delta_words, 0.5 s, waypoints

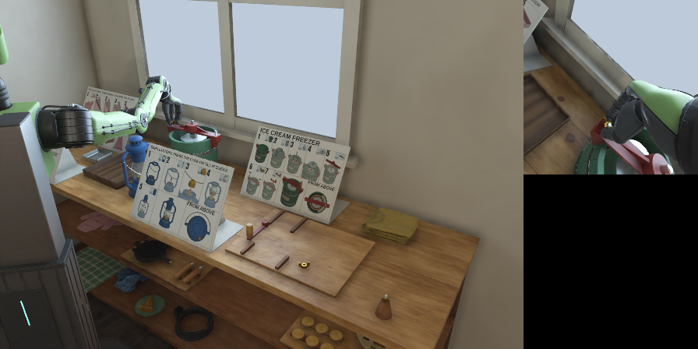R -416 666 1849, 0 100 0, 34 0 94, 8, tips 15 26 125, 22 50 126, 4 48 125, -13 47 122. Base. Camera 918, -1 46 89, 100 2 0

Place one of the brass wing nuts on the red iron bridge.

R right 1 down 4 tipaway 0 open 36t500486499i500528498m500523499r500525500 B500500500
